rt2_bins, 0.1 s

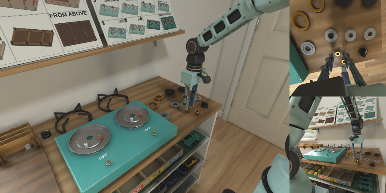R 472 -150 831, 0 0 -100, 0 -100 0, 36. Base. Camera 101 426 1291, 66 -53 -53, -64 -77 -2

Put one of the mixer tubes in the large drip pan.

0 128 128 126 128 128 128 189 128 128 128
